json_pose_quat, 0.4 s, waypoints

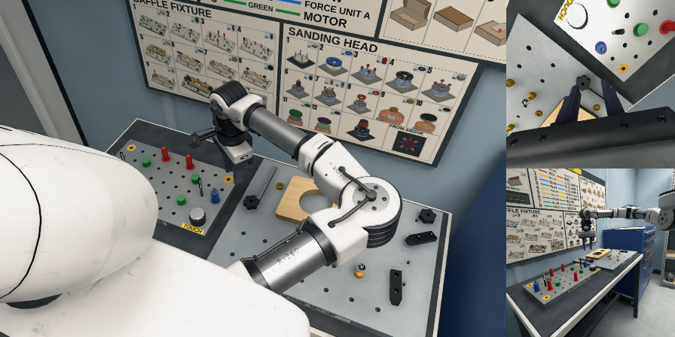R 687 98 143, 0 0 -100, 60 80 0, 34. Base. Camera 97 -208 887, 62 27 -74, 39 -92 0
{"arm": {"position": [0.687, 0.098, 0.143], "rotation": [0.001, 0.316, 0.949, 0.001], "gripper": 0.034}, "base": [0.000, 0.000, 0.000]}

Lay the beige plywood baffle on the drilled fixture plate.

{"arm": {"position": [0.727, -0.045, 0.145], "rotation": [0.002, 0.130, 0.992, 0.001], "gripper": 0.036}}
